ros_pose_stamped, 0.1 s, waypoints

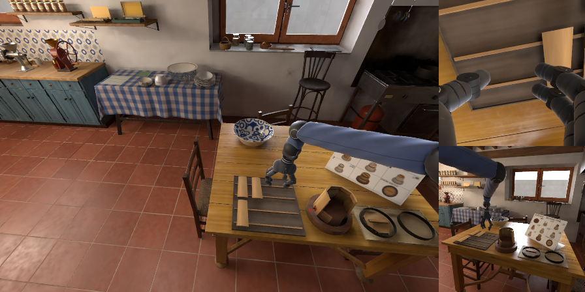R 825 -62 919, -1 4 -100, -2 100 4, 58, tips 0 -41 176, 15 40 178, -15 40 178. Base. Camera 138 24 1738, 70 26 -66, 35 -94 0
pose: {position: {x: 0.8254, y: -0.0615, z: 0.9186}, orientation: {x: 0.011, y: -1.000, z: -0.019, w: 0.003}}
gripper: {position: 0.0580}
thumb: {thumb_x: 0.0000, thumb_y: -0.0408, thumb_z: 0.1760}
index: {index_x: 0.0152, index_y: 0.0398, index_z: 0.1779}
middle: {middle_x: -0.0152, middle_y: 0.0397, middle_z: 0.1778}
base: {forward: 0.0000, left: 0.0000, turn_left: 0.000}

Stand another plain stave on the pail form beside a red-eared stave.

pose: {position: {x: 0.8236, y: -0.0108, z: 0.8979}, orientation: {x: 0.069, y: -0.998, z: -0.011, w: 0.001}}
gripper: {position: 0.0582}
thumb: {thumb_x: 0.0000, thumb_y: -0.0404, thumb_z: 0.1759}
index: {index_x: 0.0152, index_y: 0.0391, index_z: 0.1778}
middle: {middle_x: -0.0152, middle_y: 0.0396, middle_z: 0.1777}
